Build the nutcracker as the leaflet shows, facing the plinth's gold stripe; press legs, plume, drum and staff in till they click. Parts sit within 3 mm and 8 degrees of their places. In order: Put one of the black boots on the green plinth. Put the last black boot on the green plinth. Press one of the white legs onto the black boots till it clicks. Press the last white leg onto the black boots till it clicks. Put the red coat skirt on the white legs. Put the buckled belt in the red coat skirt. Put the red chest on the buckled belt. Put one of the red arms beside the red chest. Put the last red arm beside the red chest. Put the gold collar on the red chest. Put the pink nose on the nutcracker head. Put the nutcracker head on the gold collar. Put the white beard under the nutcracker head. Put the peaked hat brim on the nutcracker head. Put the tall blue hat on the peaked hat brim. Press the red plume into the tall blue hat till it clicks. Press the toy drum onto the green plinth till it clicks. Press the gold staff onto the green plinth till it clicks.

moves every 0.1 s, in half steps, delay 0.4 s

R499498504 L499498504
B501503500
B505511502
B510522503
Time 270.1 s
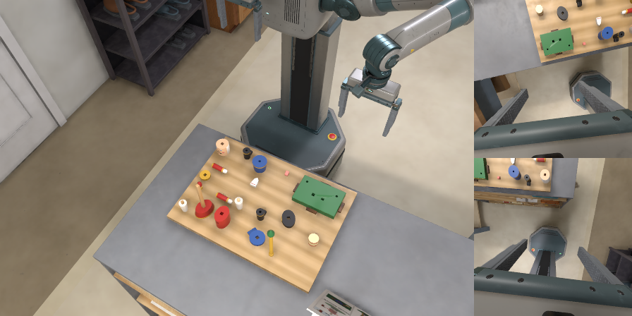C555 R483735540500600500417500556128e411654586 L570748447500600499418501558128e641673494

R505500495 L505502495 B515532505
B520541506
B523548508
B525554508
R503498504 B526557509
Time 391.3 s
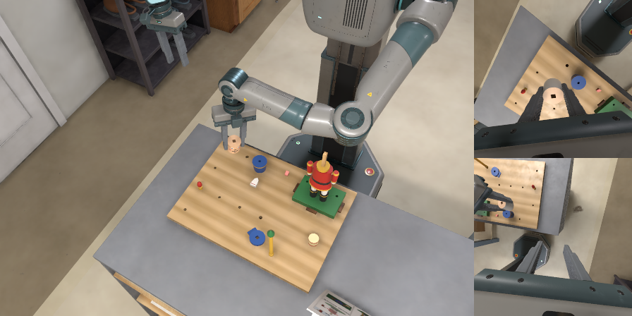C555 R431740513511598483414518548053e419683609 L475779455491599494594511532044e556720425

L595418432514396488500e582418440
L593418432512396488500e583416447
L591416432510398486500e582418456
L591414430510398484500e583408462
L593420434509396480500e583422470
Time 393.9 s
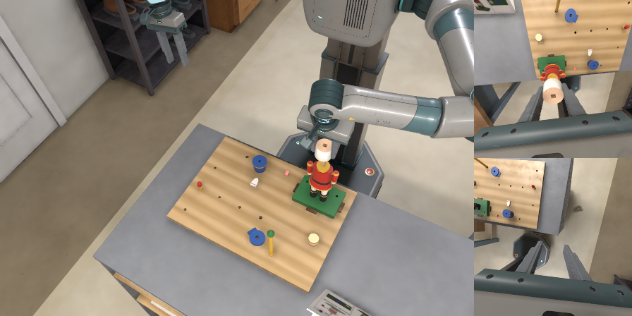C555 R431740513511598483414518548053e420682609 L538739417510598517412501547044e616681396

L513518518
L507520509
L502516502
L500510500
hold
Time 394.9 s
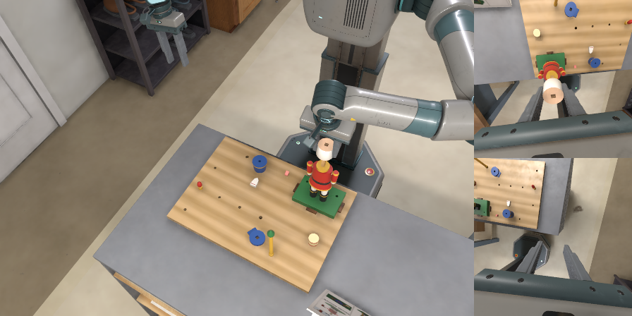C555 R431740513511598483414518548053e420682609 L540744421509598517412500547044e618684396

L504522501
L504544499
L504558499
L504558499
L504548501
L504530501
L504518501
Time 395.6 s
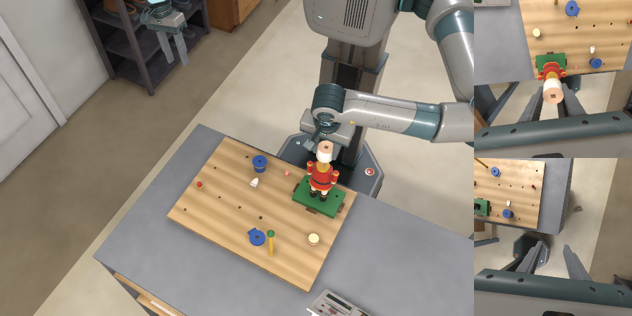C555 R431740513511598483414518548053e420682609 L540748421510598517412500547044e619687396

hold
hold
hold
hold
R509498495497504494479
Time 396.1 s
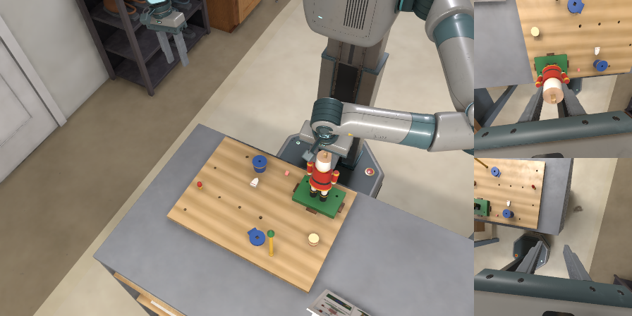C555 R431740513511598483414518548053e420682609 L540758421509598517412500547044e619693396

R516498488494510487500 L504500501
R529502478488520473500
R540506468484528460500
R551506458482534448500
R553502450481538440500
R557500445485538436500
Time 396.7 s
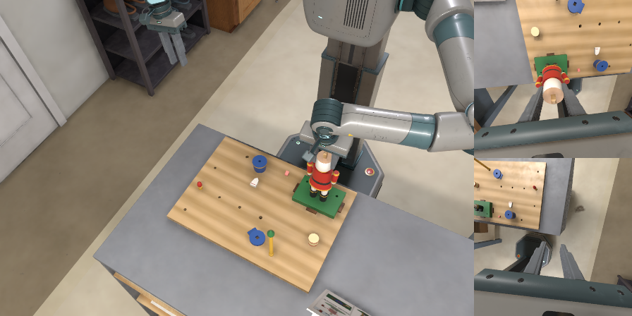C555 R432740512514597482416521550032e420683610 L540759421509598518412500547044e619693396

R557500445486536431500
R557500445490532431500
R553500446492530428500
R553500448494526428500
R551500450497524426500
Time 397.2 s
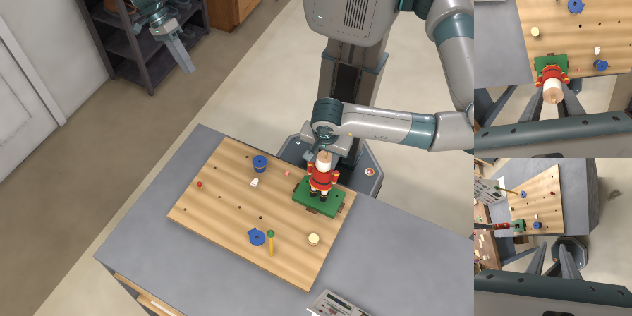C555 R442741502543582463448556564032e421683612 L540759421509598517412500547044e619693396

R551500448502522427500
R554504442506522430500e478534443
R562516428515524435500e478542430
R572528413524526440500
R579542404532526441500
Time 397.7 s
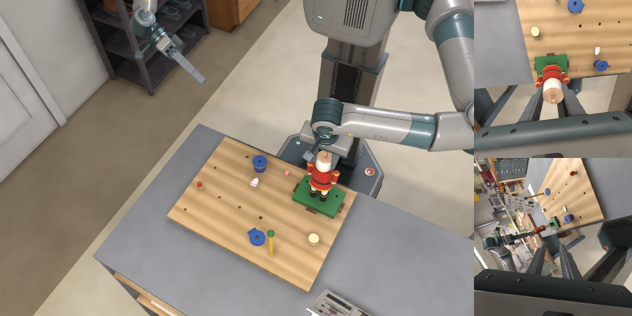C555 R453741490571546446502574567032e419687608 L540759421509598517412500547044e619693396

R582546397536528444500
R584550397540526444500
R586554399542524443500e500582403
R590562410549522444500e506578404
R594572426557518447500
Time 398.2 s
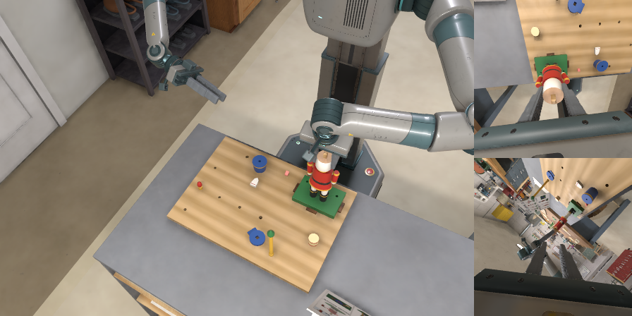C555 R467746472575516436549551570032e414698592 L540759421509598517412500547044e619693396

R601580445570516451500
R607588460579514456500
R613592469583516460500
R612592476583518462500
R600588479581522470500
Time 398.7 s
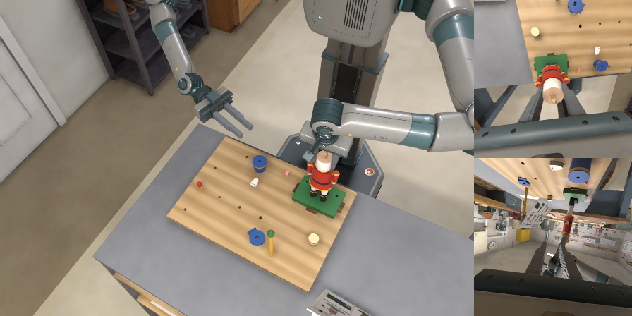C555 R486761450568509427573496568032e415715571 L540759421509598517412500547044e619693396

R584578482576524483500e531544421
R559564491567524504500e528536431
R535552501561522519500e524522432
R515540508555520532500e523506422
R504536512552520539500e525494405
